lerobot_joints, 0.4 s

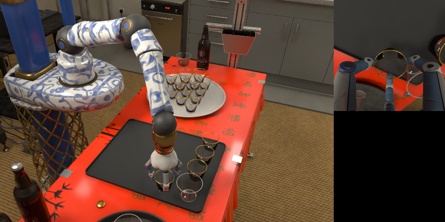R joints 7 66 -32 79 41 47 -51, 551 -240 55, 0 0 -100, 100 -1 0, 57, tips 0 -39 146, 36 24 146, -23 14 145. Torso joints 577. Base. Camera 822 -900 865, -30 75 -58, 93 38 1
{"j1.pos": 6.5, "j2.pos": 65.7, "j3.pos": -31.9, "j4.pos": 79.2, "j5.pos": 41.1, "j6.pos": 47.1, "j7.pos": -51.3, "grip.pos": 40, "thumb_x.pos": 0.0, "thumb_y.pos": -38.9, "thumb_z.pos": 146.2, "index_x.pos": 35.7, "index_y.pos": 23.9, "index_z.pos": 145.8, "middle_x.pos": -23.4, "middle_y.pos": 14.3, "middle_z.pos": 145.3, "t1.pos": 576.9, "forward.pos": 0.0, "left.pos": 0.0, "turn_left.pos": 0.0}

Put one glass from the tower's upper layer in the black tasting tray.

{"j1.pos": 6.4, "j2.pos": 65.8, "j3.pos": -31.8, "j4.pos": 79.3, "j5.pos": 41.2, "j6.pos": 46.8, "j7.pos": -51.2, "grip.pos": 44, "thumb_x.pos": 0.0, "thumb_y.pos": -42.0, "thumb_z.pos": 146.8, "index_x.pos": 37.9, "index_y.pos": 25.6, "index_z.pos": 146.4, "middle_x.pos": -25.6, "middle_y.pos": 15.4, "middle_z.pos": 145.4, "t1.pos": 576.8, "forward.pos": 0.2, "left.pos": -0.1, "turn_left.pos": 0.0}
